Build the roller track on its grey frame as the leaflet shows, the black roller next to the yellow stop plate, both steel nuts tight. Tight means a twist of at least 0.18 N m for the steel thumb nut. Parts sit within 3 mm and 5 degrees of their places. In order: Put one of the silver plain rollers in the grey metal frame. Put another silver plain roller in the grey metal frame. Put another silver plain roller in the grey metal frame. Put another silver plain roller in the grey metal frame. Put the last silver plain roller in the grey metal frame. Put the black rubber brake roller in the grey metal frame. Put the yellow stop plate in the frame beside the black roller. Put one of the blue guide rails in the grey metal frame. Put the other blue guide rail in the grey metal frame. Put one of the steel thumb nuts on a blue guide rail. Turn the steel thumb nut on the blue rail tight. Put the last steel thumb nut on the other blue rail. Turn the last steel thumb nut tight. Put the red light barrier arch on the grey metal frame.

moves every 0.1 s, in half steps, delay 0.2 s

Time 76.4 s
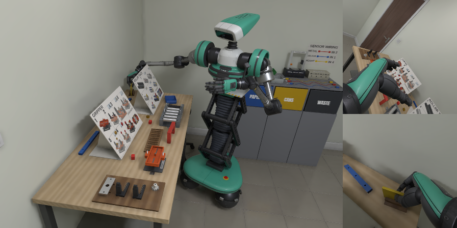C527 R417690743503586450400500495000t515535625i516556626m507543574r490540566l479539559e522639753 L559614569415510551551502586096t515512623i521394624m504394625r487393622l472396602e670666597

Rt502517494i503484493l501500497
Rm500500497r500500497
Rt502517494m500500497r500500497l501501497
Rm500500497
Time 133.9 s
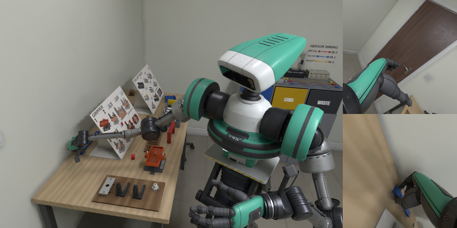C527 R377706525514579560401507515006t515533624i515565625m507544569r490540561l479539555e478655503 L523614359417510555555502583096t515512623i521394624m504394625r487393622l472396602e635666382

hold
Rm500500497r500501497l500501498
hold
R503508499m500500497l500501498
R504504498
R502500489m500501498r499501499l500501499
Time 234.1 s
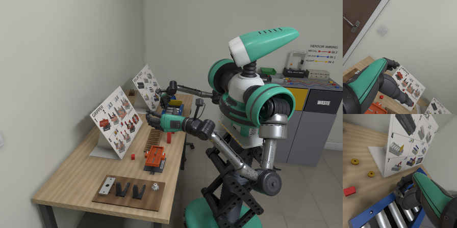C527 R492688635499600500460500592006t515538622i524557624m505561625r490543556l478542550e586661625 L493614475465510593594502535096t515512623i521394624m504394625r487393622l472396602e596666427

Rt501504499i500499500m500498499
Rt497498500i501502501m500502501
Rt497497500i501503501m500504501
Rt497496500i501505501
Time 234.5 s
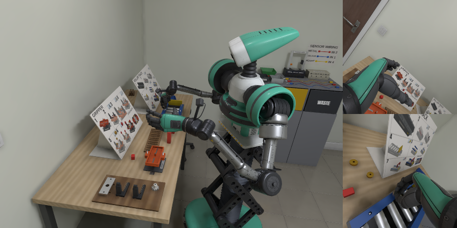C527 R493688636499600500461499592007t515537623i524557624m505561624r490543556l478542550e586661625 L493614475465510593594502535096t515512623i521394624m504394625r487393622l472396602e597666428

Rt498496500i501506501m500504500
Rt498491501i501510501m500506500r500499502l500499501
Rt499485502i499510501m501507500l501497503
R503508499t500483502m501505500r500499505l500499504
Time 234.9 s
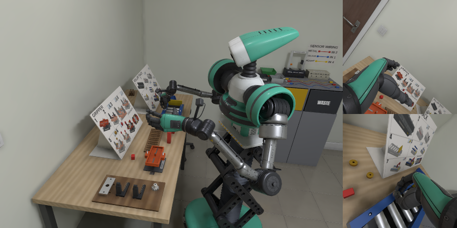C527 R492689636499600500461499592015t514535622i525563625m505566625r490543556l478542551e585661625 L492614475465510593594502535096t515512623i521394624m504394625r487393622l472396602e596666427

Rt500481503l501498504
Rt501481503r500499507l501499505
Rt501490502
R500500500500494500500t501503500r500499504l500501503
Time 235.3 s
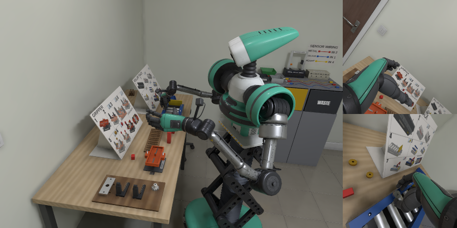C527 R493690636500600500461500592038t514517624i524571625m506571625r490541562l479539556e586661625 L492614475465510593594502535096t515512623i521394624m504394625r487393622l472396602e596666427

R500500500500466500500t500507500l500500502
R502500501498436499500
R503500502500418500500t500504500e566462518
R502498501499414502500
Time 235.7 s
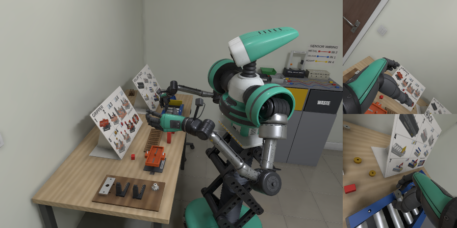C527 R492690636501600500443500582035t515521625i524571625m506571625r490540566l479539559e590659626 L492614475465510593594502535096t515512623i521394624m504394625r487393622l472396602e596666427

R500498500499412502500
R499498502499418502500
R499498502501446503500
R499498502499476502500
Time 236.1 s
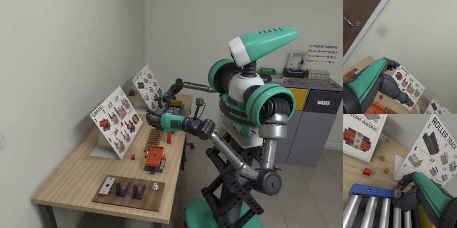C527 R493690636501600500407501537034t515522625i524571625m506571625r490540566l479539559e600650630 L492614475465510593594502535096t515512623i521394624m504394625r487393622l472396602e596666427

hold
hold
hold
R503500499
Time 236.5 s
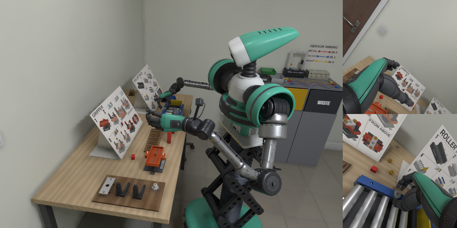C527 R492689636500600500404500527034t515522625i524571625m506571625r490540566l479539559e601649631 L492614475465510593594502535096t515512623i521394624m504394625r487393622l472396602e596666427

Rt500504500i499497500m501497500
R501500498t500510500i499491500m501492500
Rt500513500i500488500m500488500
Rt500509500i500491500m500491500
Rt501508497i499498498m500499498
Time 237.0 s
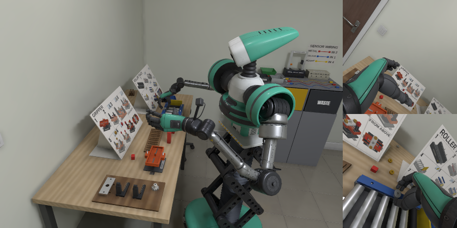C527 R493690635500600499404500527020t515529625i524564626m507564625r490540566l479539559e601649631 L492614475465510593594502535096t515512623i521394624m504394625r487393622l472396602e596666427

Rt502519492i498493496m500496496r500500497l500501498
Rt503527488i498489495m499492495l501500497
Ri498488496m499491496l501501497
Rt504526490i498486496m499489496r500500497l501501497
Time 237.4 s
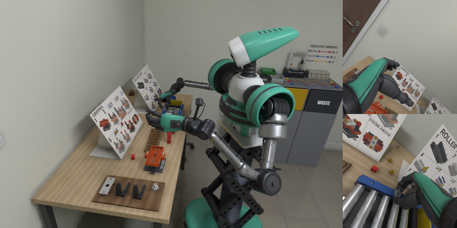C527 R493690635500600499404500527017t515531624i524564625m506563624r490540563l479539558e601649631 L492614475465510593594502535096t515512623i521394624m504394625r487393622l472396602e596666427

hold
Rm500490496r500500497l500500498
Ri498486495r500500497l500500498
R500498500502510501500
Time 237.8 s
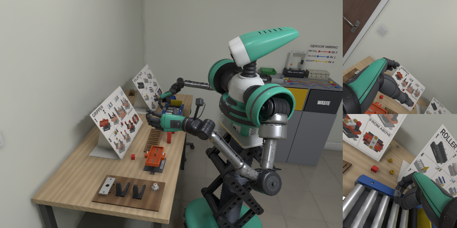C527 R493690635500600499404500527016t514531624i523563625m506562624r491540560l479540555e601649631 L492614475465510593594502535096t515512623i521394624m504394625r487393622l472396602e596666427

R500498500500530500500t504527489r499501498l500501498
R498498499500546500500
R498498499500552500500e477522491
R499498502501552498500t508527490r500501499l500501499
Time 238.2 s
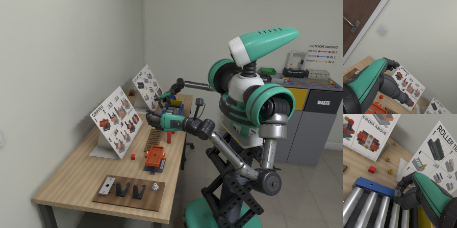C527 R493690635500600499409500542016t512532624i524563625m506563624r490541558l479541552e600652629 L492614475465510593594502535096t515512623i521394624m504394625r487393622l472396602e596666427

R499498502501554498500
R499498502500554500500t512526490i498488496m499488495r500501499l500501499
R502498501500554500500t515527490i498489496r500501499
R502498501501554498500
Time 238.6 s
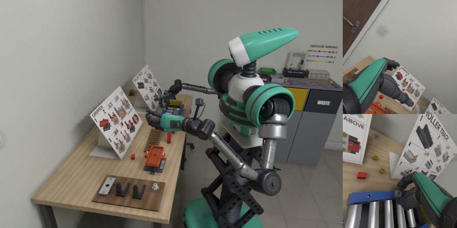C527 R493690635500600500430500572015t507532623i524561624m507564625r490542557l478542551e595656627 L492614475465510593594502535096t515512623i521394624m504394625r487393622l472396602e596666427

R500498500501554498500t517527490m499488495r500501499e452516495
R501498503501542498500
R502498504501522498500
R502498504501508498500t514526489m499486494
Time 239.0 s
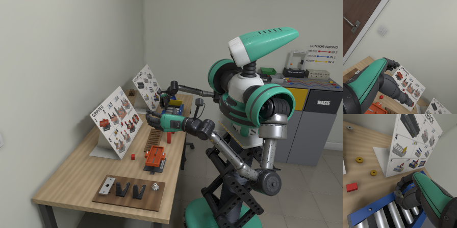C527 R492690635499600500458500591015t510533624i525560624m506565625r490543556l478542551e587660625 L492614474465510593594502535096t515512623i521394624m504394625r487393622l472396602e597666427

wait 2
R504498505500502500500t512520493i497492497m500489496
Rt504507499i499497499m500496499
Rt500499500i500501500m500501500
Rt500499500i500501500m500501500
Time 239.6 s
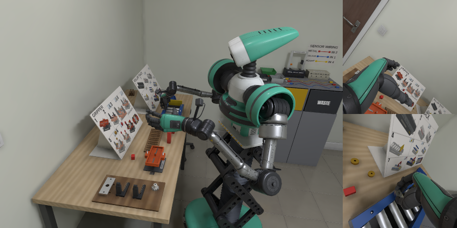C527 R492690635500600500460500592015t510532624i525561625m505565625r490543556l478542551e586660625 L492614475465510593594502535096t515512623i521394624m504394625r487393622l472396602e597666428

Rt501499500i500502500m500502500
Rt501499500i500501500m500503500
Rt501494500i500505500m500506500r500499501l500499501
Rt503490500i500510500m501507500r500497503l500500503
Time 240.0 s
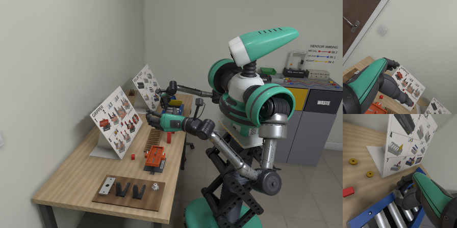C527 R493689636500600500461500592021t511529624i526564625m505567625r490543556l478542551e586660625 L492614475465510593594502535096t515512623i521394624m504394625r487393622l472396602e596666428

Rt503492500i498508500m501504500r500498506l500499504
Rt503496500l501498506
R498498499t502500500r500500503 L502502497
R498484496501498503500r500500502l500499502 L513510482
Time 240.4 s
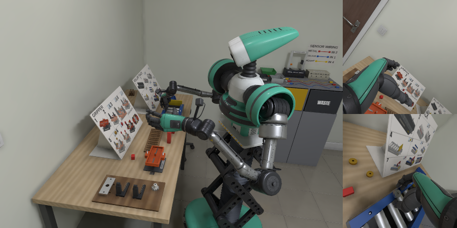C527 R493689636500600500461500592037t514521624i524572625m506573625r490540561l478541555e586660625 L492614475465510593594502535096t515512623i521394624m504394625r487393622l472396602e597666428

R493468489502494508500r500500502l500500502 L526522464500502500500
R482452471503490518500r500500502 L544538442
R469442451505484526500r500500502 L556548426501504498500
R452442432505480531500r500500502l501499501 L563554419501502498500
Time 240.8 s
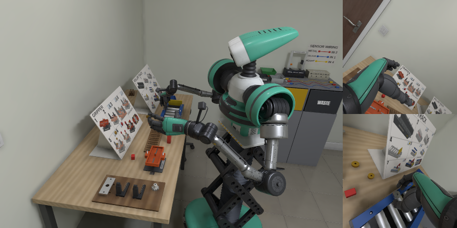C527 R491684633494600501458497591036t515521624i524573625m506573625r490540564l478540559e586660625 L497618468466510593594502534096t515512623i521394624m504394625r487393622l472396602e605667427

R443446420504478533500r500500502e478502501 L565556418
R438452412501478533500e471502501 L564558420
R439454410501476533500e468504499 L564556424497500501500
R439456410499476532500e465508496 L555546435
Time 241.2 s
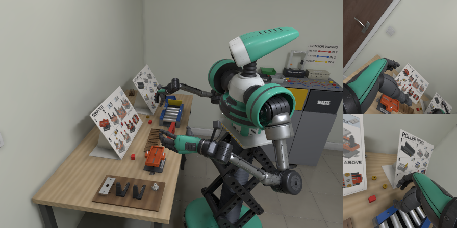C527 R480673618473596501448484584036t515521624i524573625m506573625r490540566l479539560e582661625 L510629452466510594594501534096t515512623i521394624m504394625r487393622l472396602e622668431

R439456410498476534500e464508495 L543534451499498502500
R441458411498476534500e466506491 L523518474
R443462415501476533500e468506490 L508508491
R453468430500480528500e474506489
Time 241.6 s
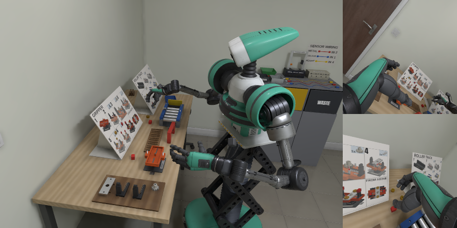C527 R467664600452588495440471574036t515521624i524573625m506573625r490540566l479539560e574662624 L519637442465510593593502535096t515512623i521394624m504394625r487393622l472396602e629669437

R466478447498486522500e482506491
R482488471499492513500e491504495
hold
hold
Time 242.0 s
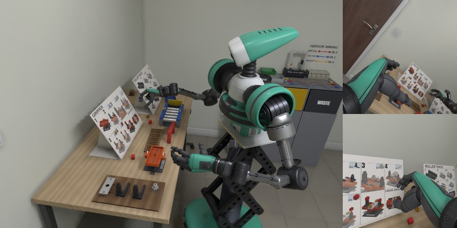C527 R460659588440579490438462568036t515521624i524573625m506573625r490540566l479539560e570663622 L518637442465510593594502535096t515512623i521394624m504394625r487393622l472396602e629669437

hold
hold
hold
R499500502
hold
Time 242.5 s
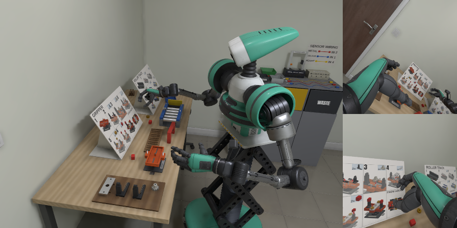C527 R460659588440579489437461568036t515521624i524573625m506573625r490540566l479539560e570663622 L518637442465510593594502535096t515512623i521394624m504394625r487393622l472396602e629669437

hold
R500500500
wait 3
Li501500500r500508501l500501501
Li502500500m501500500r500538496l502520507
Li502500500m502500500r502563471l505552498
Lr502554450l507563471
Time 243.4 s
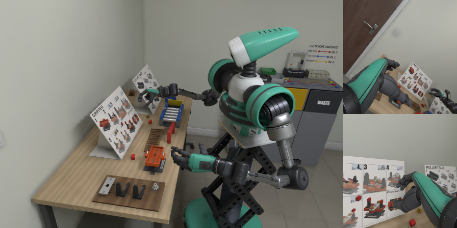C527 R460659588440579489437461568036t515521624i524573625m506573625r490540566l479539560e570663622 L518637442465510593594502535096t515512623i522395624m504394625r487406623l472401605e629669437

Lr502527451l505542452
Lr501505473l502513461
Ll500500485
Lr501500498l501500498
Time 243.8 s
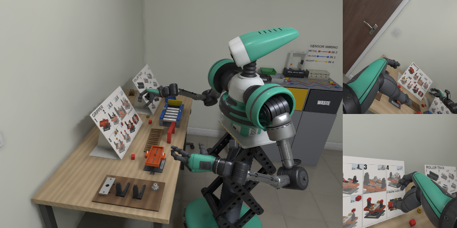C527 R460659588440579489437461568036t515521624i524573625m506573625r490540566l479539560e570663622 L518637442465510593594502535096t515512623i523394624m506394625r490460569l478462565e629669437

Lr500500498l501500498 B500498497
Ll500499497 B499494488
B497487475
B494479462
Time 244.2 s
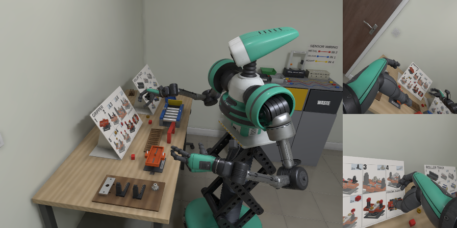C527 R460659590440579490438461568036t515521624i524573625m506573625r490540566l479539560e571663623 L517637443466510593594502534096t515512623i523394624m506394625r490460566l479461561e628669437

B493472450
B491466439
B490462430
B488458423
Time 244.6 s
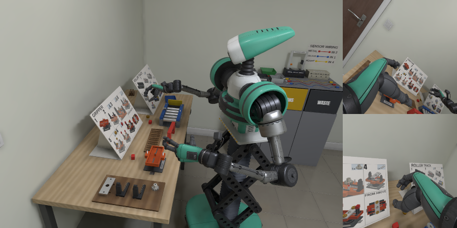C527 R470659618439579498448461576036t515521624i524573625m506573625r490540566l479539560e584663637 L508637465478510597598502521096t515512623i523394624m506394625r490460566l478461560e616669444

B487456418
B486454416
B487455417
B488456419
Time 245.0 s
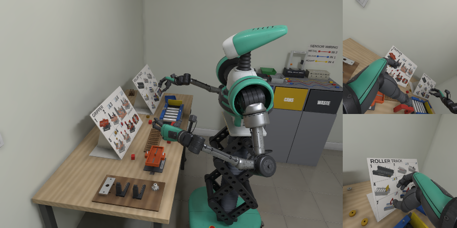C527 R494659662440579511466461586036t515521624i524573625m506573625r490540566l479539560e610663655 L498637504500510599600502499096t515512623i523394624m506394625r490460566l478461560e599669460

B489459424
B490463432
B491469442
B493474453
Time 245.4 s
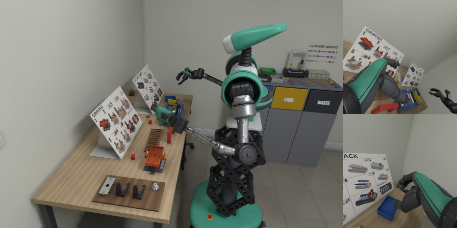C527 R527659698443579523484462591036t515521624i524573625m506573625r490540566l479539560e638663666 L496637544521511597598502478096t515512623i523394624m506394625r490460566l478461560e586669478

B495481466
B498489480
B500495490
B504495489
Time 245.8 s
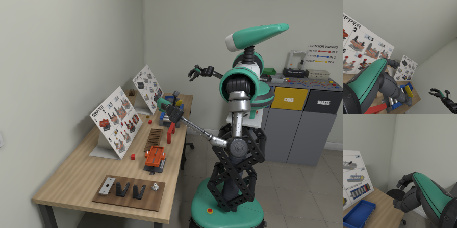C527 R545659713446579529494462592036t515521624i524573625m506573625r490540566l479539560e652663670 L500637562531511594595503468096t515512623i523394624m506394625r490460566l478461560e582669488

B509491479
B515485465
B520480452
B524474441
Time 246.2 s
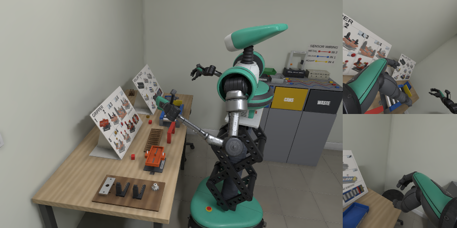C527 R551658719448579533499461592036t515521624i524573625m506573625r490540566l479539560e656663672 L497637571536510593593503463096t515512623i523394624m506394625r490460566l478461560e575669494

B527470431
B530467424
B532465419
B533464417
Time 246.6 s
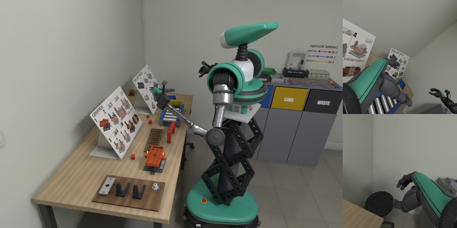C527 R574659744455579541516461591036t515521624i524573625m506573625r490540566l479539560e668663677 L493637608553510584585502447096t515512623i523394624m506394625r490460566l478461560e556669517

B532463417
B531465420
B529467425
B527471432
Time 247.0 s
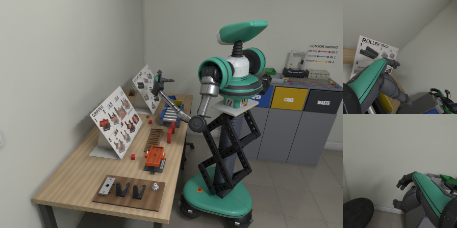C527 R607659767465579550536462585036t515521624i524573625m506573625r490540566l479539560e684663680 L498637653570510570570502429096t515512623i523394624m506394625r490460566l478461560e539669550

B523475442
B519480454
B513486467
B508492480
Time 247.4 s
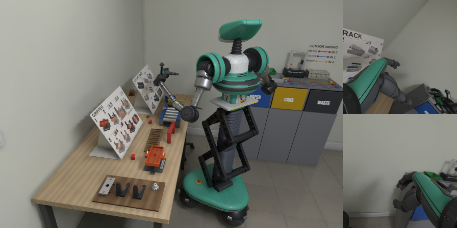C527 R635660779474579555549462578036t515521624i524573625m506573625r490540566l479539560e696663680 L509637684581511558558502418096t515512623i523394624m506394625r490460566l478461560e532669576

hold
hold
hold
hold
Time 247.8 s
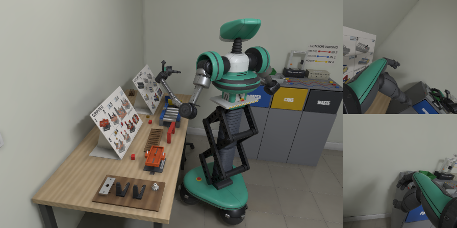C527 R641659780476579556552462576036t515521624i524573625m506573625r490540566l479539560e699663680 L511637690583510555555502416096t515512623i523394624m506394625r490460566l478461560e530669581

hold
hold
hold
hold
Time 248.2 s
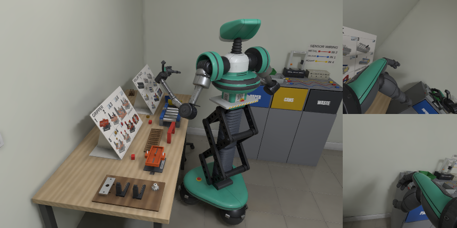C527 R641659780476579556552462576036t515521624i524573625m506573625r490540566l479539560e698663680 L511637690583510555555502416096t515512623i523394624m506394625r490460566l478461560e530669581

L478492498495494504500t500498501i501505501m500502500
L455484501490486508500t500493501i501511501m500508500
L426474503486476512500t500489501i500514501m500512500
L408470501482472515500t500488501i500512500m500512500
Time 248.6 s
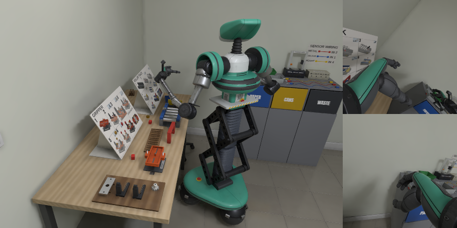C527 R641659780476579556552461576036t515521624i524573625m506573625r490540566l479539560e698663680 L507636690580514558558501419096t515510624i524400625m506397625r490460566l478461560e528667581

L397464501481470517500t500488500i500511500m500512500
L392466501481470517500t500488500i500511500m500512500
L392468501480470514500t500488500i500512500m500512500
L391472500479470511500t500488500i500510500m500512500
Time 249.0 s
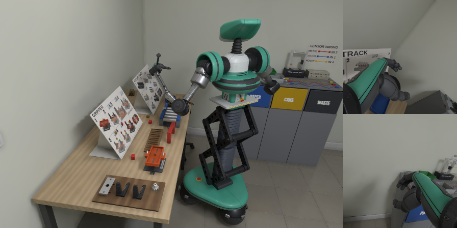C527 R641659780476579556552461576036t515521624i524573625m506573625r490540566l479539560e698663680 L487630691566530569573499432065t515494624i524416626m506413625r490460566l478461560e515659580

L390476497480472509500t500490500i500505500m500505500
L390482493482472508500t500497500i500503500m500505500
L390490490479474504500t500497500i500501500
L390498486477474503500i500503500
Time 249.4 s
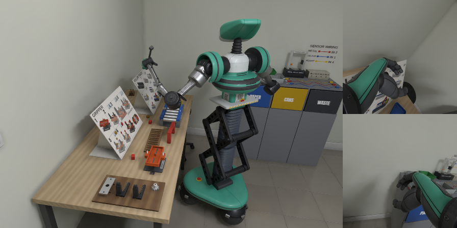C527 R641659780476579556552461576036t515521624i524573625m506573625r490540566l479539560e698663680 L464626690549544575585495447044t515482625i524425626m506423625r490460566l478461560e504648581

L390506481475474499500t500491499i499505499m500505499r500499498l501500498
L393516476473474498500t500499500i500501500m500501500r500499500l501500500e463426499
L399526470472474497500i500498500
L405536464469474498500r500500501
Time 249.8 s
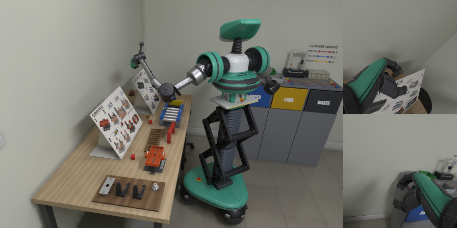C527 R641659780476579556552461576036t515521624i524573625m506573625r490540566l479539560e698663680 L442628686537556574592488464034t515477624i523429625m506427625r490460565l479461559e496635582

L414550456466476498500
L424560452462476501500
L438572447462478501500
L448576443462478501500
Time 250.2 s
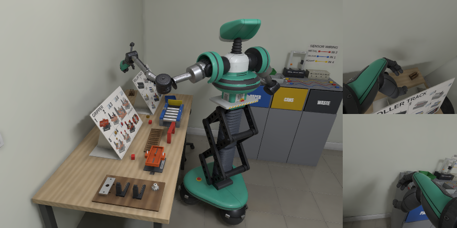C527 R641659780476579556552461576036t515521624i524573625m506573625r490540566l479539560e698663680 L424637677526572565597480483040t515481625i524426625m506426625r490460566l479461560e491622582

L456584441462480501500
L462584442462482501500
L468588441462482501500
L469590439464484502500
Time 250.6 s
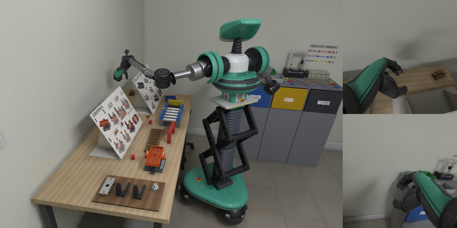C527 R641659780476579556552461576036t515521624i524573625m506573625r490540566l479539560e698663680 L414654665518586547598478502040t515481625i524426625m506426625r490460566l479461560e490615582

L470592440465486500500
L471590443467488501500
L472586449468488502500
L476580451471490506500
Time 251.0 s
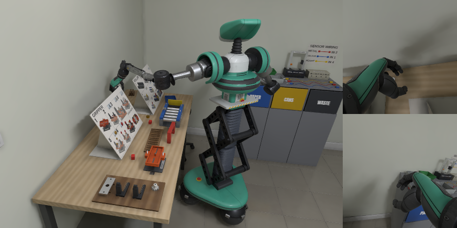C527 R641659780476579556552461576036t515521624i524573625m506573625r490540566l479539560e698663680 L408672652514595527597481516040t515481625i524426625m506426625r490460566l479461560e489622586

L477574456474492508500
L478566459478494510500
L479562462481494512500
L480556467483496513500
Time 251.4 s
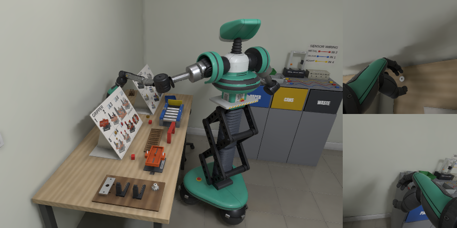C527 R641659780476579556552461576036t515521624i524573625m506573625r490540566l479539560e698663680 L403687643509599510596489525040t515481625i524426625m506426625r490460566l479461560e490628591

L483544474487498511500
L488530481492498509500
L493516489496498507500
L499508495498500503500
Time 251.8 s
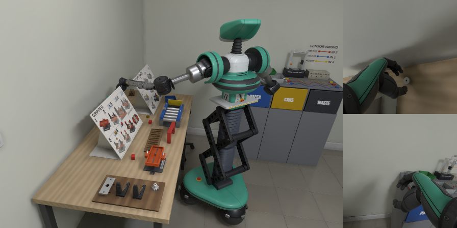C527 R641659780476579556552461576036t515521624i524573625m506573625r490540566l479539560e698663680 L399696637502600501596498527040t515481625i524426625m506426625r490460566l479461560e490632593

hold
hold
hold
L499508502
L501518503
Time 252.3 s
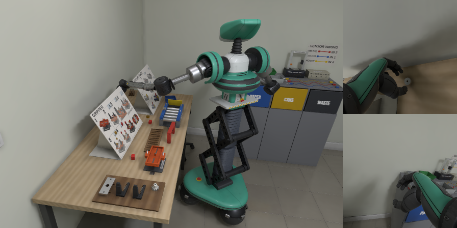C527 R641659780476579556552461576036t515521624i524573625m506573625r490540566l479539560e698663680 L398697636500600500596500527040t515481625i524426625m506426625r490460566l479461560e491632593

L500528504
L500532504
L501536503
L500534500
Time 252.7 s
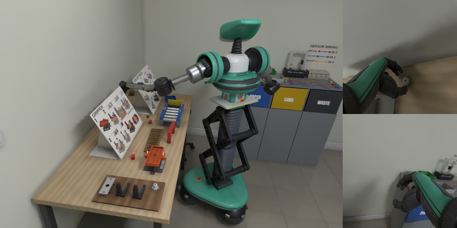C527 R641659780476579556552461576036t515521624i524573625m506573625r490540566l479539560e698663680 L398702637500600500596500527040t515481625i524426625m506426625r490460566l479461560e491635595

L500528500
L500520500
hold
L500504500
